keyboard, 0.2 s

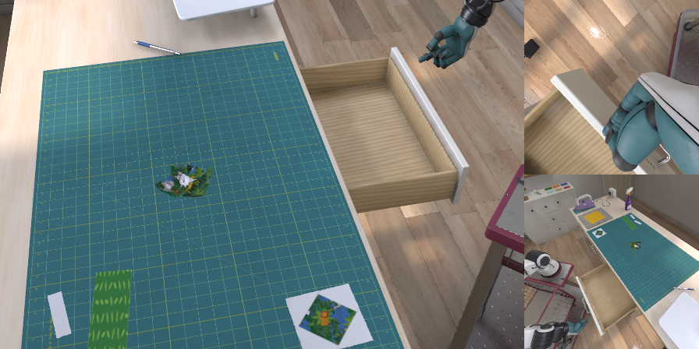R 380 916 1301, -85 42 -31, 34 90 28, 0, tips 21 44 80, 17 48 124, 6 44 74, -10 40 66. Camera 1832, -1 71 70, 100 2 0

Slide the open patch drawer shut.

> d15 f38 w12 k4 e6 j1
